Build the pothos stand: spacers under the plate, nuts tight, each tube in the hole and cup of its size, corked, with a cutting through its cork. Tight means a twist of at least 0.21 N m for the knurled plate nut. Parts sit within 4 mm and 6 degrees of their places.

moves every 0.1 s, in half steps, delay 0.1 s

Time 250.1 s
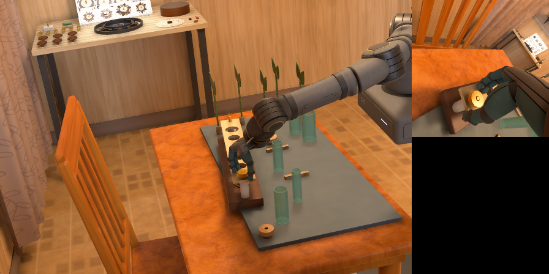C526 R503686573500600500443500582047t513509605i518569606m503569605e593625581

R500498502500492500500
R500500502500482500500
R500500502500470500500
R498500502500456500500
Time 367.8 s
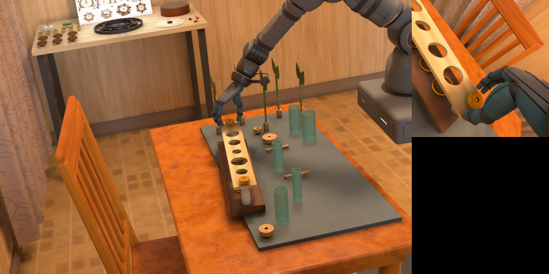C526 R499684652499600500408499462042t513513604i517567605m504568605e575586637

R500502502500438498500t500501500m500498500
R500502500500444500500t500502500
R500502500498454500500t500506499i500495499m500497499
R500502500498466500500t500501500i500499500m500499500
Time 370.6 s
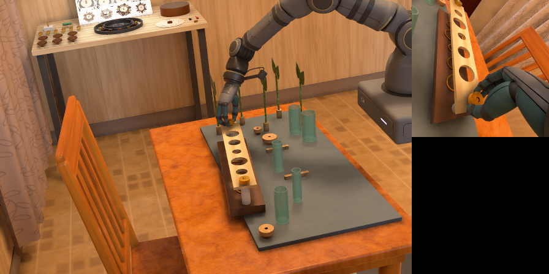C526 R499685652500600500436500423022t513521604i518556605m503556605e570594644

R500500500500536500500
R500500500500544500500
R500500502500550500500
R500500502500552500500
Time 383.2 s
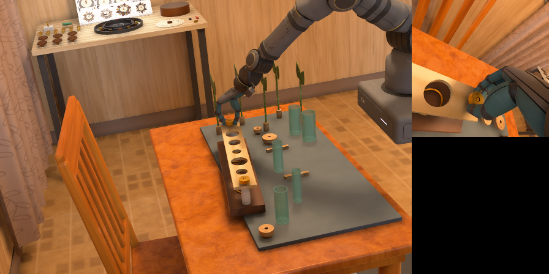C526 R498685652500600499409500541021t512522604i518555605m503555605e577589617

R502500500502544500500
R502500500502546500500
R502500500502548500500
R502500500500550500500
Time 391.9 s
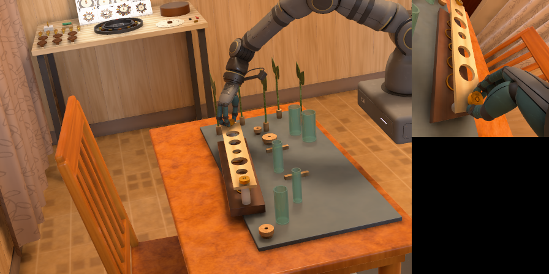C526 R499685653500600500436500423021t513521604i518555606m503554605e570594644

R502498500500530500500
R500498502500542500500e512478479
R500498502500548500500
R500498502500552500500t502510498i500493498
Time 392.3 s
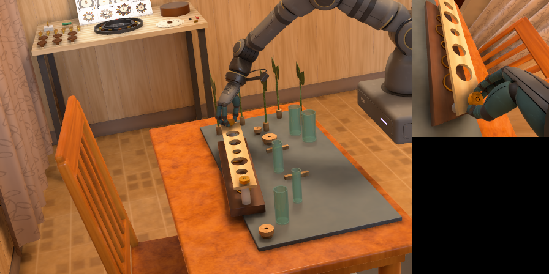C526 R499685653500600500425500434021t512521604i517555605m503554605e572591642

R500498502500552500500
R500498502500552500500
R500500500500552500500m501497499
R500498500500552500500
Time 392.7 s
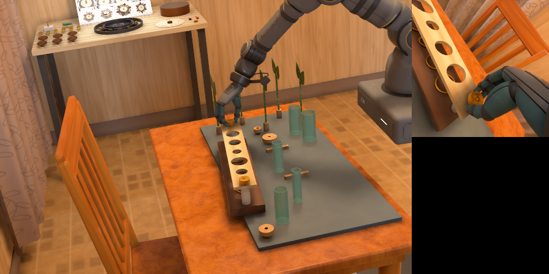C526 R499685653500600500408500460021t512521604i518555605m503554605e574587638

R500500500500552500500
R500500500500552500500
R500500500500552500500
R500498500500552500500
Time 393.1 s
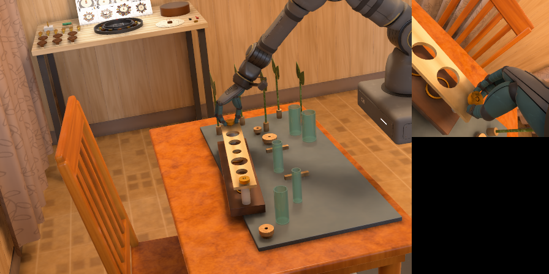C526 R499685653500600500400500491021t512521604i518555605m504554605e576585635

R500498498500548500500
R500498498500546500500
R500498498500542500500
R500500498500540500500
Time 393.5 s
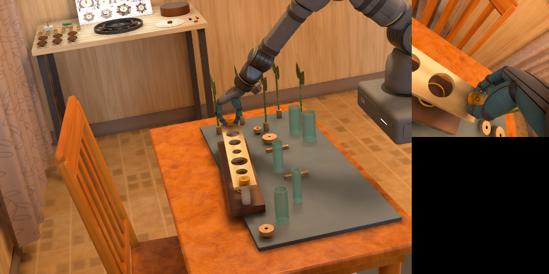C526 R499685653500600500402500521021t512521604i518555605m504554605e577584630

R500500498500538500500t503510498
R500500498502538500500
R500500498502540500500
R498498498502542498500
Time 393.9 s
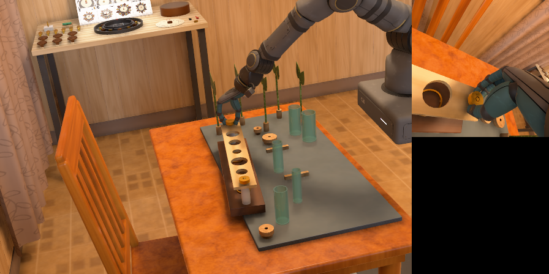C526 R499685653499600499410500543021t512521604i518555605m504554605e577589616

R498498498500544500500
R498498498500546500500
R500498498502548500500
R502498500502550500500t504509498
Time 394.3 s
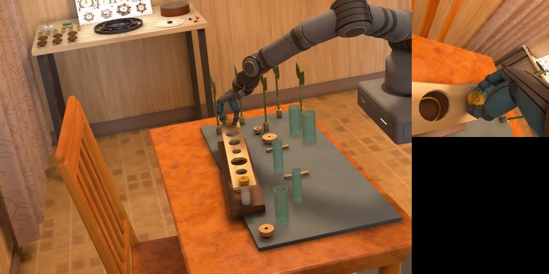C526 R498685653499600499424500565021t512521604i518555605m504554605e578602600

R502498500502552500500
R502500500500554500500
R502500498500554498500
R502500498500554498500
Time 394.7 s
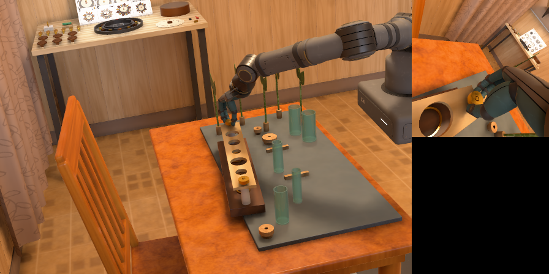C526 R498685653499600500447499585021t513521604i518555605m504554605e579615593

R502500500502552498500
R502500500502552498500
R502500500500552498500
R502500500500554498500
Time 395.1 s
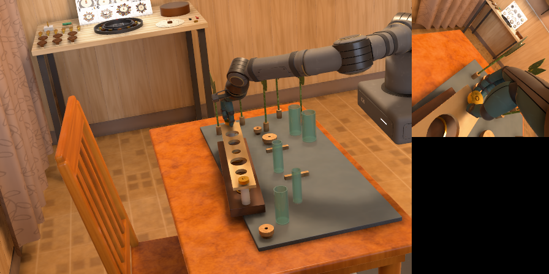C526 R498685653499600500476499597021t514522604i518556606m504554605e577623594

R502500500500554498500
R502500500500548498500e475526538
R500500500500542500500e477520535
R500500502500532500500
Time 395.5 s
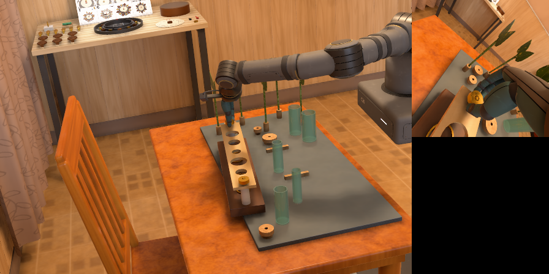C526 R498685653500600500507500600021t514522604i518556606m504554605e573627600

R500500502500522500500
R500500502
hold
hold
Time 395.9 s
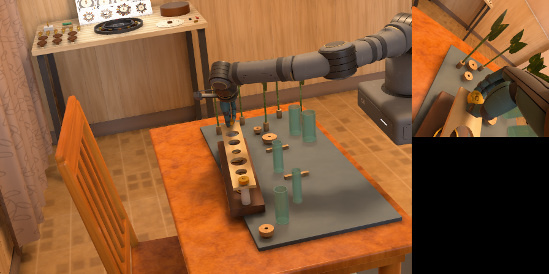C526 R499685653500600501522499597020t514522604i518556605m504554605e570629604

hold
Rt500508499i499491498m500496499
hold
R500500502
Rt501509498i500492498
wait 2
Rt501505499i500496499m500499499
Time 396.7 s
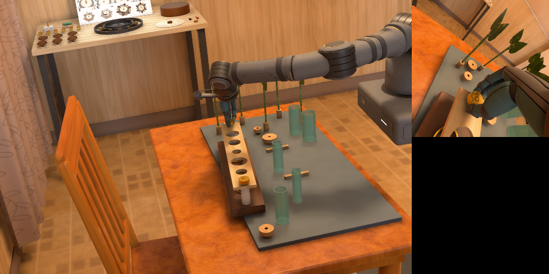C526 R499685653500600500523500597022t513520605i518555606m504554605e570629604

Rt500499500i499500500m500499500
Ri499501500m500501500
Rt500498500i500502500m500502500
Rt500498500i500502500m500503500
Rt500497500i500502500m500503500
Rt500493500i500508500m500510500
Rt500489500i500512500m500513500
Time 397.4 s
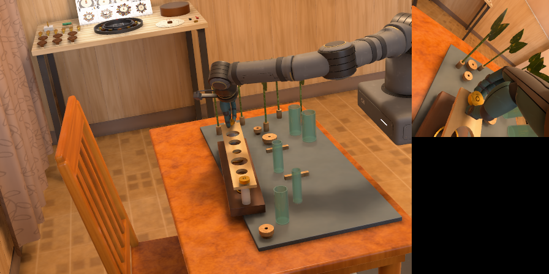C526 R499685653500600500522500597027t513518605i518558606m503557606e570629604

Rt500492500
Ri500505499
Rt500499500
hold
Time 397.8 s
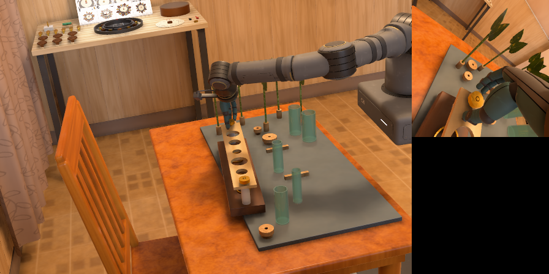C526 R499685653500600501522500597048t513509605i518569605m503570606e570629604

R500500502500498500500
R500500502500492500500
R500498500500482500500
R500496500500468500500
R500496500500454500500
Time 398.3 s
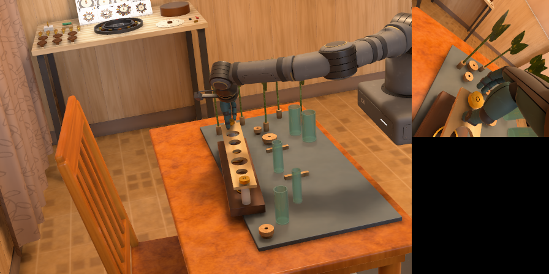C526 R499685653500600500518500598048t513509605i518569605m503570606e571629603

R502496500500444500500
R502496500500436500500e532476457
R502496502500434500500
R500498502500432500500
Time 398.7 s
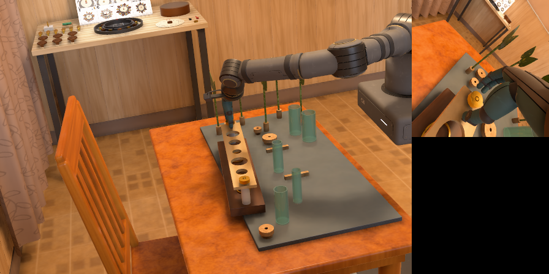C526 R499685652500600500488500599048t513509605i518569605m503570606e576625596

R500500502500432500500
R500500502500432500500
R500500502500432500500
R500500502500434500500e499410537
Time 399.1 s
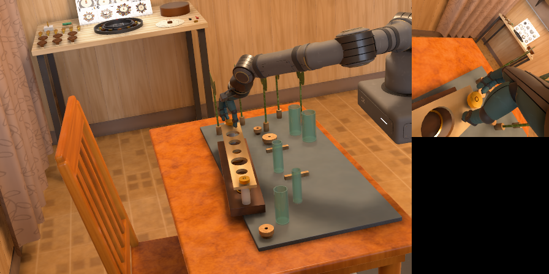C526 R499685653500600500449500586048t513509605i518569605m503570606e579616593

R500500502500436500500
R500500502500440500500
R500500502500442500500
R500500500500446500500
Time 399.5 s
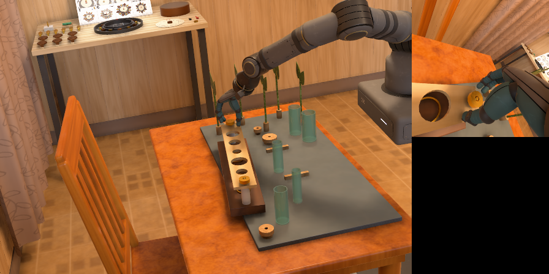C526 R499685653500600500420500560048t513509605i518569605m503570606e578600602

R500498500500448500500e497424623
R502496500500448500500e500442620
R500494502500446500500e501462602
R498496502500442500500e499482574
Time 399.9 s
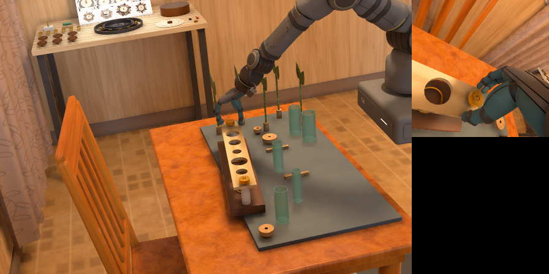C526 R499685653500600500406500533048t513509605i518569605m503570606e577586622

R498498500500438500500e496498548
R500500500500434500500t500502499i500499500m500499499e491508537
R502498500500432500500t500506499i500496500m500497499e488512533
R502500502498432500500t499500500i500499500m500499500e486516531
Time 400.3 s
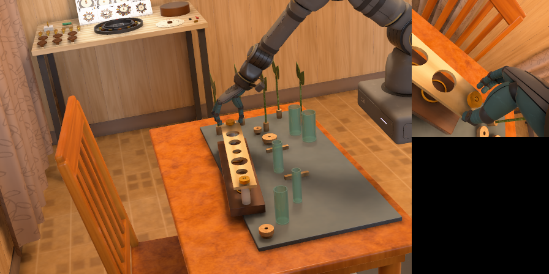C526 R499685653500600500400500498048t513509605i518569605m503570605e577584633

R500500500498432500500t500504500i500496500m500497500
R500504502498432500500t500501500i500499500m500498500
R500502500500432500500t500503500i500498500m500499500
R500502502500436500500t500507499i500496500m500498500
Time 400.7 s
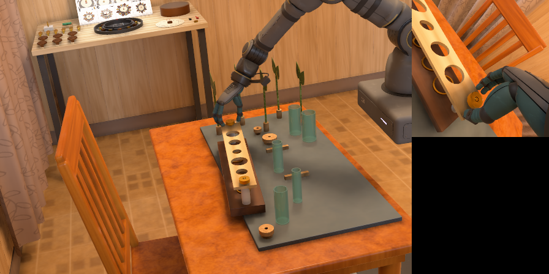C526 R499685653500600500409500458041t513513604i518566605m503567605e574587638

R502504500500442498500t500501500i500499500m500499500
R502504502500454498500t500504500i500497500m500498500
R502502500500466500500t500498500i500501500
R500500500500480500500t500498500
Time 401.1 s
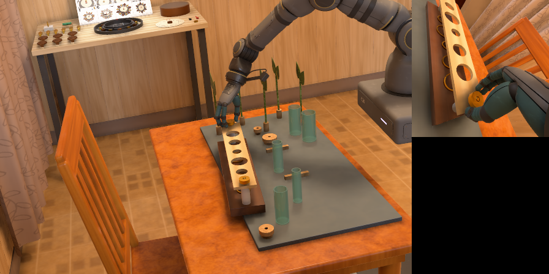C526 R499686653500600500430500429035t513516604i518563605m503565605e571593642

hold
hold
hold
Rt500502500i500498500m500498500
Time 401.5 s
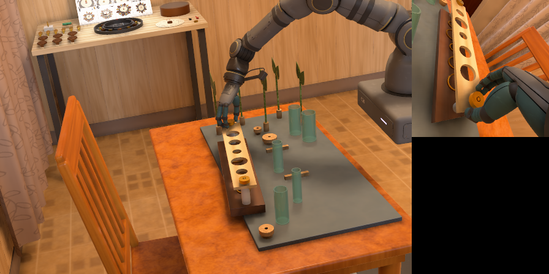C526 R499686653500600500437500423037t513515604i518564605m504564605e570595643

Rt500504500i500496500m500496500
Rt500504500i500496500m500496500
Rt500504500i500496500m500496500
Rt500503500i500496500m500496500
Rt500503500i500496500m500496500
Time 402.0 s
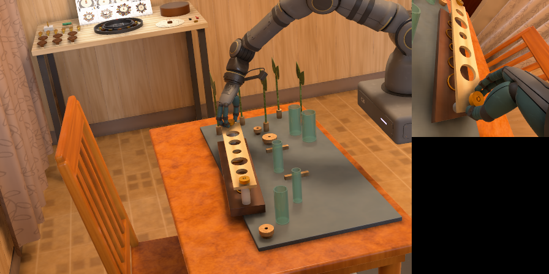C526 R499686653500600500437500423028t513519604i518559605m504559605e570595643

Rt500503500i500496500m500496500
Rt500503500i500496500m500495500
Rt500499500i501500500m499500500
Rt500503499i500498499m500499499
Rt500508499i500496499m500498499
Rt500509498i499494499
Rm500496499
Rt500508498i499493498m500495498
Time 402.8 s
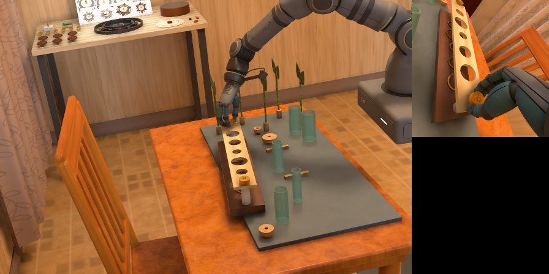C526 R499686652500600500437500423020t513522604i518555605m503556605e570595643

hold
R500498502500504500500m500495499
R498498502500510500500i500494499
R498498502500522500500
R498498502500532500500
R498498502500542500500
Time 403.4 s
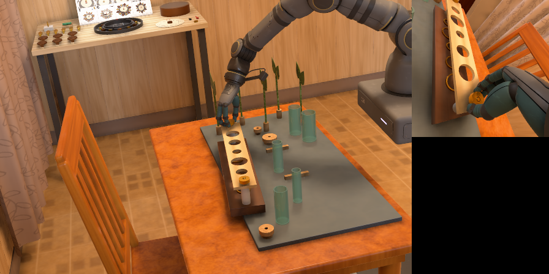C526 R499686652500600500431500428020t513522604i518555605m503556605e570594643

R498500502500548500500
R498500502500552500500e515476474
R498498502500552500500e515476472
R498498500500552500500
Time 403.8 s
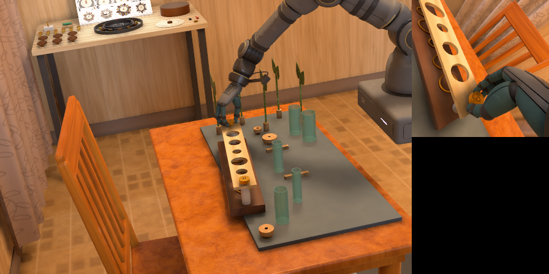C526 R499686652500600500413500450020t513522604i518555606m503556605e573589640

R498498500500552500500
R500500500500554500500
R500498500500554500500
R498498500500552500500
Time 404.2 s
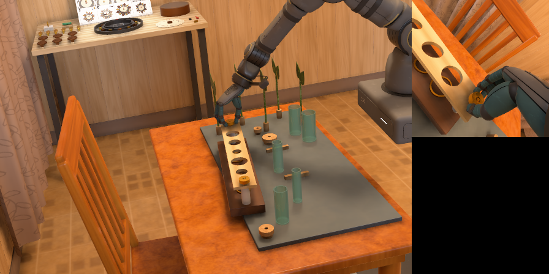C526 R499686652500600499402500480020t513522604i518555605m503555605e575586636

R498498502500552500500
R498498502502550500500
R500498502502548500500
R500500502502544500500
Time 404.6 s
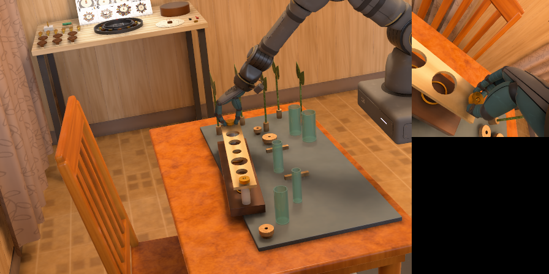C526 R499686652500600500401500511020t513522604i518554605m503555605e577584632

R501500504500542500500
R500500502500540500500
R500500502500538500500
R500500502500538500500
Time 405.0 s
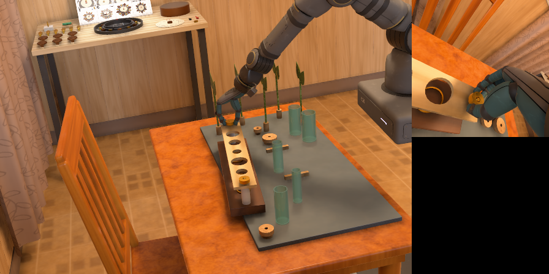C526 R498686652500600500406500535020t513522604i518554605m503555605e577586623

R501500504500540500500
R501500504500542500500
R501498504502544500500
R500498502502548500500
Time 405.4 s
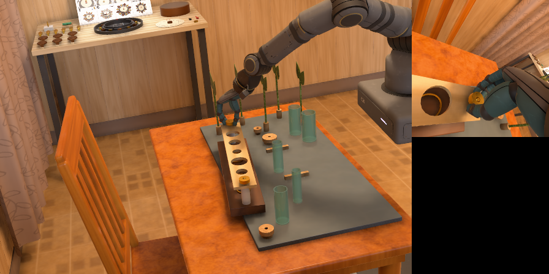C526 R498686653500600499417500556020t513522604i518554605m503555605e577595607

R498498502502550502500
R498498502500552502500
R498498502500552502500
R500500502500554500500
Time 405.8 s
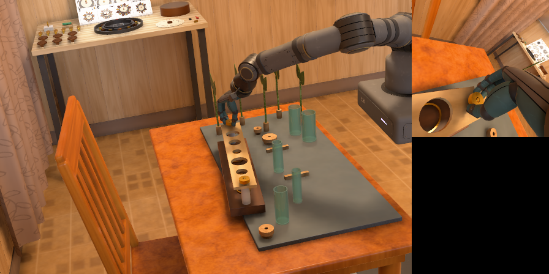C526 R498685653500600500437500578020t513521604i518554605m503555605e579609595

R500500502500554500500
R500500502500554500500
R500500502500552500500e486548511
R500500502500552500500e481542518
